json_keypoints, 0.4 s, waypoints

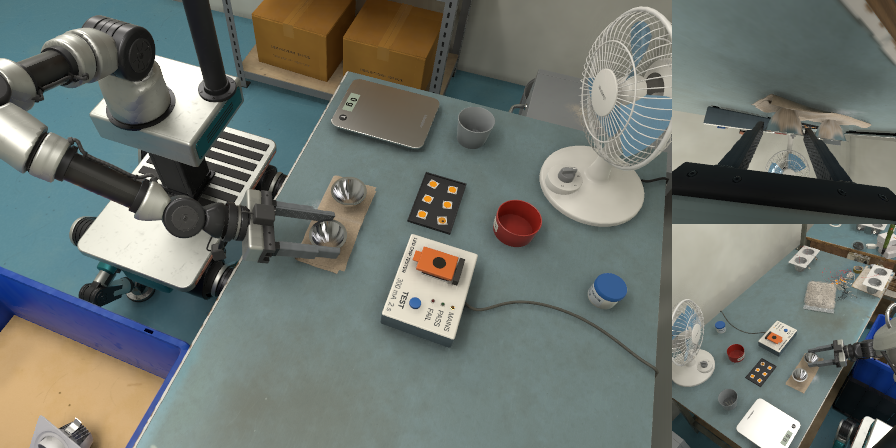R 199 541 44, -44 81 -39, -88 -48 0, 71. Camera 702 757 890, -52 -21 -83, -37 93 -1
{"arm": {"points": [251.3, 443.7, 90.8, 238.6, 562.5, 43.7, 158.4, 519.1, 44.1]}}

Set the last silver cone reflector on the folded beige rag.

{"arm": {"points": [251.3, 443.7, 89.6, 245.2, 566.0, 42.4, 151.8, 515.5, 42.9]}}
